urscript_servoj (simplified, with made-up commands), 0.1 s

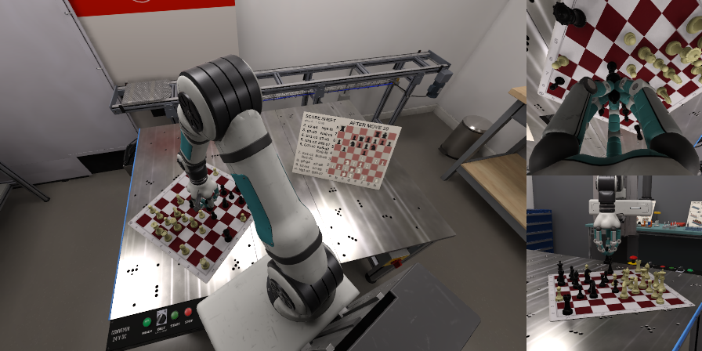R joints -5 32 117 1 31 2, 519 43 129, 0 0 -100, 100 4 0, 10, tips 0 -14 146, 12 -4 147, 8 10 147, -8 10 147, -12 -4 146. Torso joints 762. Base. Camera 4 143 902, 50 -36 -78, -58 -81 0
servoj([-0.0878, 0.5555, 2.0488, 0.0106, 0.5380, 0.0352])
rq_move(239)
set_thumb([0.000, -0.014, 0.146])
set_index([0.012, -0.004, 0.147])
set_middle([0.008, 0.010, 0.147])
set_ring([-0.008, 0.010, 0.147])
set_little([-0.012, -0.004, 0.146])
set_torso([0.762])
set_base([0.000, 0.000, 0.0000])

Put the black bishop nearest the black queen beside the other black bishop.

servoj([-0.0228, 0.6319, 1.9335, -0.0015, 0.5713, 0.0504])
rq_move(255)
set_thumb([0.000, -0.003, 0.140])
set_index([-0.004, 0.001, 0.138])
set_middle([-0.003, -0.003, 0.137])
set_ring([0.003, -0.004, 0.137])
set_little([0.002, 0.001, 0.137])
set_base([0.000, 0.000, -0.0003])
